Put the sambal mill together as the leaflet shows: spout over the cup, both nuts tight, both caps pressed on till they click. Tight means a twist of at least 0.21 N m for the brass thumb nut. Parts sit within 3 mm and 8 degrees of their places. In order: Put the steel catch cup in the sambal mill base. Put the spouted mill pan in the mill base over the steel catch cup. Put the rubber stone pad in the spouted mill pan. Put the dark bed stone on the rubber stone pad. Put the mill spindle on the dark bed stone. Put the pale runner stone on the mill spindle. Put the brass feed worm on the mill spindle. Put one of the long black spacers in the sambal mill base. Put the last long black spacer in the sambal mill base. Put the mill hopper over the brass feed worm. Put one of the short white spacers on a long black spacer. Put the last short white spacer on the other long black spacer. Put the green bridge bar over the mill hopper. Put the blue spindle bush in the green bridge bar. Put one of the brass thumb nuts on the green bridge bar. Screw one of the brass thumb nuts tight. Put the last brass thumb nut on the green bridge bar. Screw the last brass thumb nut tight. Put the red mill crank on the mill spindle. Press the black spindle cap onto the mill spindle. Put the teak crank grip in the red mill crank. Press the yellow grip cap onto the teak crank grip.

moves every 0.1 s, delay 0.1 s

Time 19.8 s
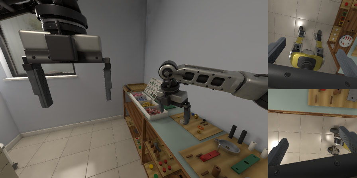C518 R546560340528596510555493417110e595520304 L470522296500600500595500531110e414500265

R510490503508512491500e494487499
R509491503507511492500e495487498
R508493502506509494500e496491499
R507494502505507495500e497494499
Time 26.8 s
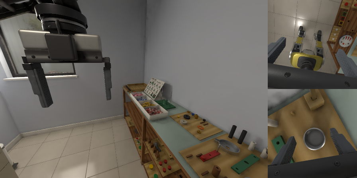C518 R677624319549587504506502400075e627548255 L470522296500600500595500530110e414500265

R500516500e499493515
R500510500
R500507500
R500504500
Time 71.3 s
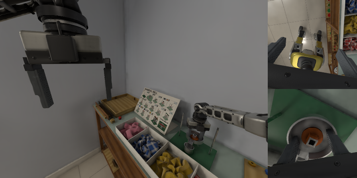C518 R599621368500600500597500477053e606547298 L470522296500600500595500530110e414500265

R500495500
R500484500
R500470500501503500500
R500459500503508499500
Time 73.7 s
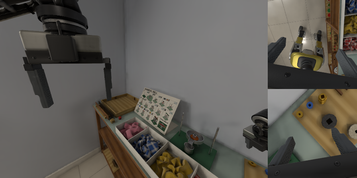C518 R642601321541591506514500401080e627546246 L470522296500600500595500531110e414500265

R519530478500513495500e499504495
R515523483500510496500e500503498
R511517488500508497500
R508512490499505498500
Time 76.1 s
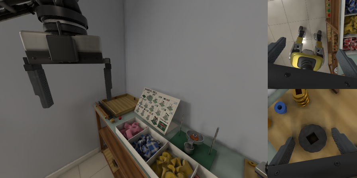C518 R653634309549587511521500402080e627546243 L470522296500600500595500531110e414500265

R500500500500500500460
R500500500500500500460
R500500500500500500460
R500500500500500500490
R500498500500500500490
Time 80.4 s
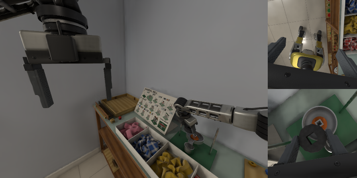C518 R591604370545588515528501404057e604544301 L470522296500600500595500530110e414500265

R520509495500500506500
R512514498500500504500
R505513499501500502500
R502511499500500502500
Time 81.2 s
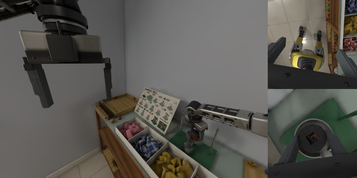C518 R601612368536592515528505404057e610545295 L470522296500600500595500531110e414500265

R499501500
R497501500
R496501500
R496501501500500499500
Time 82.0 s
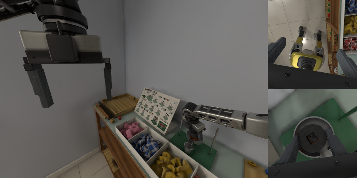C518 R599613368542589515528502404057e607546297 L470522296500600500595500531110e414500265

R500501500
R501502500
R501501500499500500500
R501500499
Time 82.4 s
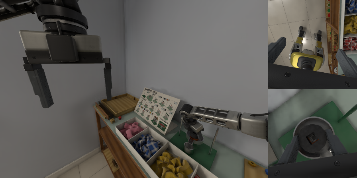C518 R599614368548587515528501404057e606547299 L470522296500600500595500530110e414500265

Re499496502
hold
hold
R500504500
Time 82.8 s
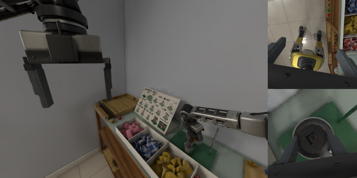C518 R600614368548587514528500404057e606546299 L470522296500600500595500531110e414500265

R500507500
R500507500
R500505500
R500503500
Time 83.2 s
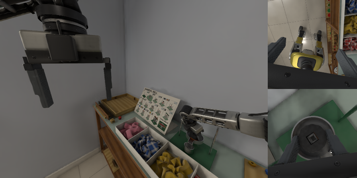C518 R599616368548587514528500404057e605546299 L470522296500600500595500531110e414500265

hold
hold
R500500500500500500514
R500500500500500500507
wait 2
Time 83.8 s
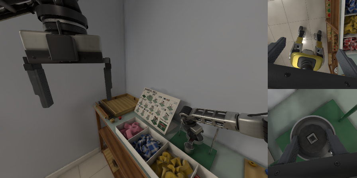C518 R600617368548587514528500404057e605547299 L470522296500600500595500530110e414500265

hold
hold
R500494500
R500484500
R500472500
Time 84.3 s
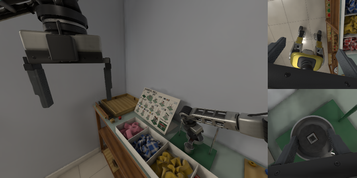C518 R600616368548587514528500404064e605546299 L470522296500600500595500530110e414500265

R500463500
R502456500500498500500
R504452499501494498500
R507452497501492497500
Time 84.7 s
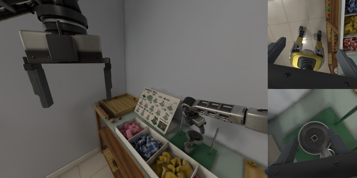C518 R600600368548587515529500404064e608542297 L470522296500600500595500531110e414500265

R511452496501492497500
R518459494501491497472
R528471490501491497500
R537485487501491497500
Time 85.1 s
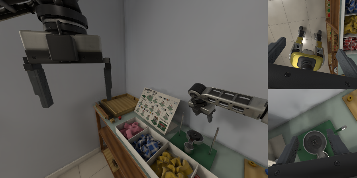C518 R605580366549584523542500409046e613538290 L470522296500600500595500531110e414500265

R542496485501491497500
R544501484501491498500
R545503483502491498500
R543503484502492498500
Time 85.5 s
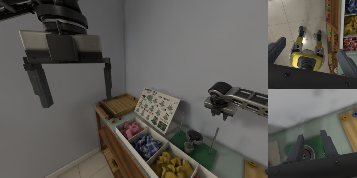C518 R623576360548582531554500416036e622540276 L470522296500600500595500530110e414500265

R538503486501493498500
R531502489501494498500
R523502491501495498500e503506481
R514501494501497499500
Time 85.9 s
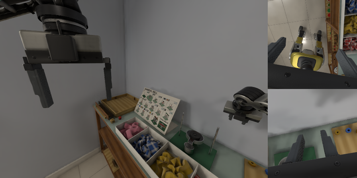C518 R640577354547580538563500423036e626542262 L470522296500600500595500531110e414500265

R506500498
hold
R500500500
hold
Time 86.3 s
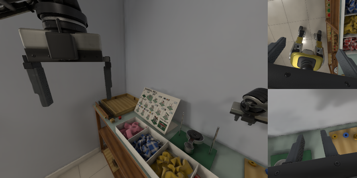C518 R644577352546579540566500424036e627543259 L470521296500600500595500530110e414500265

B497500503
B489500510
B477500521
R499499499 B465499533
L500499497 B455498543
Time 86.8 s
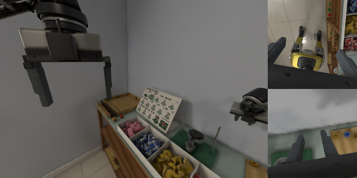C518 R644577352547579540565500424036e627543258 L470522296500600500595500531110e414499264

B447497550
R500500500 B442497556
B438497560
R500500500500499500500 B437497561
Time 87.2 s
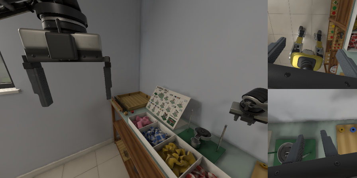C518 R643577352547579540565500424036e626543259 L470521296500600500595500531110e414500265

B438497559
L500500500 B442497555
B448497550
B456497543
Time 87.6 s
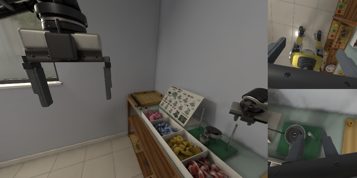C518 R643577353546579541566500425036e626543259 L470521296500600500595500530110e414500265

B466498533
R501501500 L501500502 B477500523
B488500512
R500500500 L500501502 B494500500
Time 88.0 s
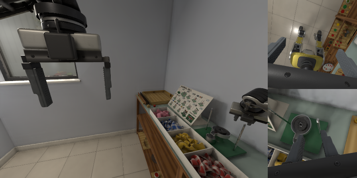C518 R643577352546579541566500425036e626543259 L470521296500600500595500530110e414500265

B490500489
B479501480
R501499498 B467501471
R502499497501501500500 B457501463
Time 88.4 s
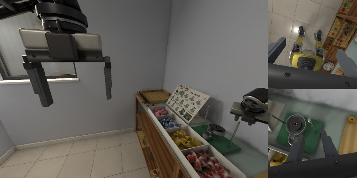C518 R644577352546579540566500425036e627543258 L470522296500600500595500531110e414499264

L502499499 B449502456
B443503451
R500499498 B439503446
B436503443
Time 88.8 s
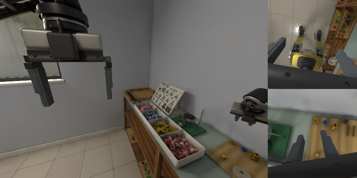C518 R644577352547579540565500424036e626543258 L471521296500600500595500530110e414499265

B435504442
B436504443
B439503445
B444502449
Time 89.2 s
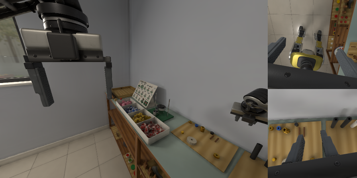C518 R644577352547579541565500424036e626543258 L470521296500600500595500531110e414499265

B450502455
B457502462
B465501469
B475501478
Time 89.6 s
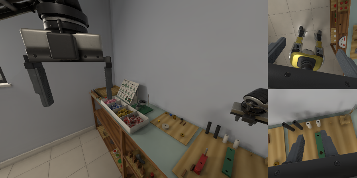C518 R644577352546579541565500424036e626543259 L470521296500600500595500531110e414500265

R499501502 L499501502 B486500487
R498501503499500500500 L498501502
hold
hold
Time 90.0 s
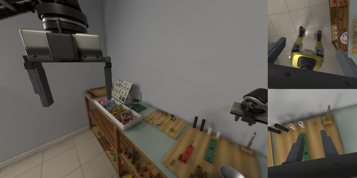C518 R644577352546579541566500425036e626543259 L470521296500600500595500531110e414500265

hold
hold
R500500500
hold
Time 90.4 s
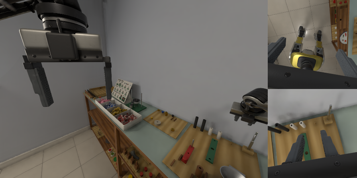C518 R644577352546579540565500424036e626543259 L470521296500600500595500530110e414500265

hold
R511504501
R523508503
R533512505
R540515506500499500500
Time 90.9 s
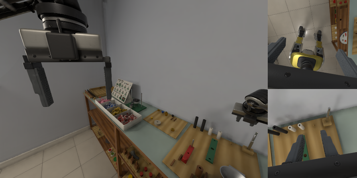C518 R649579353546579540565500424036e627543259 L470521296500600500595500530110e414500265

R544515505
R543515505
R535512504
R527509503
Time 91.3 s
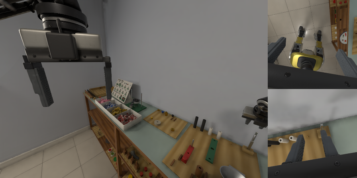C518 R667585355546579540566500425036e626542263 L470521296500600500595500530110e414500265

R519507502
R513505502
R508502501
hold
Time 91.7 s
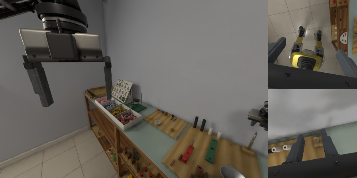C518 R676589356546579540566500425036e625542267 L470521296500600500595500531110e414500265

R500500500500499500500
hold
hold
R499510500
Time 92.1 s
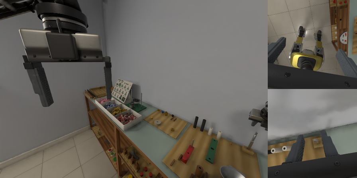C518 R677589357546579541567500426036e625542268 L470521296500600500595500531110e414500265

R499521500
R499530501
R500533500
R500530500
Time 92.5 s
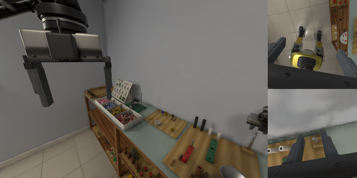C518 R677597357546579541567500426036e624542269 L470521296500600500595500530110e414500265

R500524500
R500517499
R500512499
R500510500
